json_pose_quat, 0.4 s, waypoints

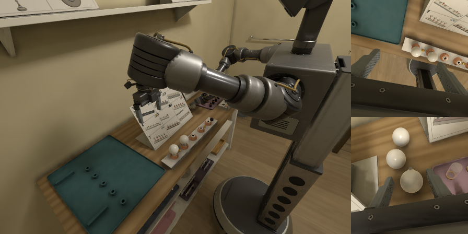R 616 -193 64, 78 -8 -62, -11 -99 0, 64. L 521 360 323, 0 0 -100, 0 -100 0, 110. Base. Camera 65 755 722, 50 -63 -59, -81 -58 -7
{"right": {"position": [0.616, -0.193, 0.064], "rotation": [0.022, 0.899, -0.051, 0.435], "gripper": 0.064}, "left": {"position": [0.521, 0.360, 0.323], "rotation": [0.000, 1.000, 0.000, 0.000], "gripper": 0.110}, "base": [0.000, 0.000, 0.000]}

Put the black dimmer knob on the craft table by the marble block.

{"right": {"position": [0.582, -0.188, 0.094], "rotation": [0.018, 0.951, -0.060, 0.303], "gripper": 0.061}}
